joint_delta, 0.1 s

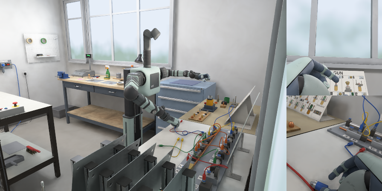R joints 86 60 47 127 -5 24 -59, 380 -102 28, -11 56 -82, 98 21 1, 9, tips 13 24 104, 13 55 105, 6 37 62, -8 34 55. L joints 108 115 73 121 9 -13 -45, 449 383 315, 55 -72 -41, -82 -36 -45, 16, tips 13 -19 104, 13 -60 105, 5 -36 62, -8 -33 56. Torso joints 788. Base. Camera 983 -1405 632, -55 80 -25, 82 57 -1

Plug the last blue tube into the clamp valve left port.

R483479500491485517490501t499498500i499502500m500500501r500500501 L500501501501500500500501t500500500i500500500m500500500r500500500 B500500500
